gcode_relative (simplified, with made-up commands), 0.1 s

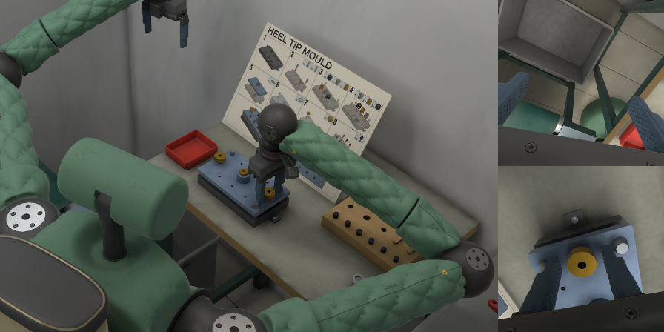R 550 -40 69, 0 1 -100, -95 31 1, 45. L 797 453 189, 0 0 -100, 0 -100 0, 110. Camera -594 -631 1283, 65 37 -66, 54 -84 6

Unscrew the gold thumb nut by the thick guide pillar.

T1 G91 G1 X-0.3 Y0.3 Z0.2 A0.0 B0.1 C-0.3 S45.4
